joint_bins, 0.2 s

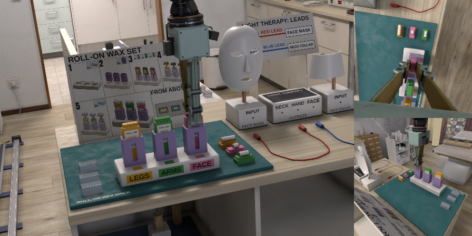R joints 32 46 81 0 53 -32, 795 -475 159, 0 0 -100, 0 -100 0, 21. Torso joints 155. Camera 445 -1718 609, 22 92 -33, 96 -27 -8

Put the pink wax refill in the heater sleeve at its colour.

128 128 128 128 128 128 55 128
